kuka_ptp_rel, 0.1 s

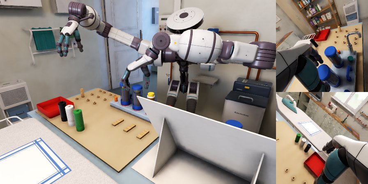R joints 36 110 21 100 103 -70 18, 664 -542 327, 0 0 -100, 100 0 0, 119, tips 21 -13 152, 30 130 154, 6 130 154. L joints 137 27 -84 104 93 -62 15, 686 -134 170, 0 0 -100, -42 91 0, 73, tips 21 -11 153, 30 -104 155, 6 -105 155. Torso joints 277. Base. Camera 1444 192 479, -85 -36 -38, -38 92 -2

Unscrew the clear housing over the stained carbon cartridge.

R: PTP_REL {A1 0.00, A2 0.07, A3 0.06, A4 -0.08, A5 0.08, A6 -0.03, A7 -0.04}
L: PTP_REL {A1 -0.11, A2 0.00, A3 -0.20, A4 0.04, A5 -0.20, A6 0.23, A7 0.02}
SET_torso({t1 -0.9})
